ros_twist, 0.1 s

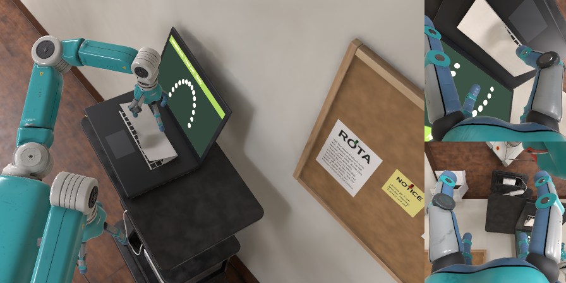R 290 16 1515, 0 0 -100, 0 100 0, 126, tips 0 -73 123, 72 0 123, 0 72 123, -72 0 123. L 317 540 1284, 0 0 -100, -82 -57 0, 80, tips 0 47 123, 93 0 111, 0 -47 123, -94 0 111. Camera 524 -355 2533, 0 54 -84, 99 10 7

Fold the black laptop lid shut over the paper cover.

right_twist: {linear: {x: 0.000, y: 0.000, z: 0.000}, angular: {x: 0.00, y: 0.00, z: 0.00}}
right_gripper: {position: 0.126}
right_thumb: {thumb_x: 0.000, thumb_y: 0.000, thumb_z: 0.000}
right_index: {index_x: 0.000, index_y: 0.000, index_z: 0.000}
right_middle: {middle_x: 0.000, middle_y: 0.000, middle_z: 0.000}
right_ring: {ring_x: 0.000, ring_y: 0.000, ring_z: 0.000}
left_twist: {linear: {x: 0.004, y: 0.001, z: 0.008}, angular: {x: 0.00, y: 0.00, z: 0.00}}
left_gripper: {position: 0.079}
left_thumb: {thumb_x: 0.000, thumb_y: 0.000, thumb_z: 0.000}
left_index: {index_x: 0.000, index_y: 0.000, index_z: 0.000}
left_middle: {middle_x: 0.000, middle_y: 0.000, middle_z: 0.000}
left_ring: {ring_x: 0.000, ring_y: 0.000, ring_z: 0.000}
